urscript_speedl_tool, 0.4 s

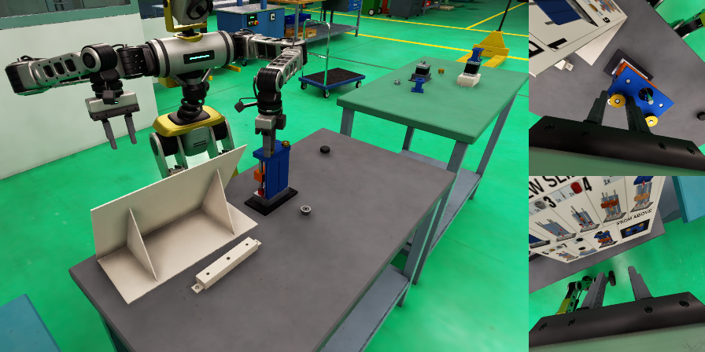R -368 410 792, 8 99 -11, -81 0 -59, 40. L 15 489 890, 1 100 0, 33 0 94, 33. Base. Camera 703, 0 55 84, 100 0 0

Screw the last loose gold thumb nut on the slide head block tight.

speedl(in_tool([0.000, 0.000, 0.000, 0.00, 0.00, 0.00]), a=5) # right
rq_move(163) # right
speedl(in_tool([0.000, 0.000, 0.000, -0.01, 0.00, -2.14]), a=5) # left
rq_move(179) # left
set_base([0.000, 0.000, 0.000])
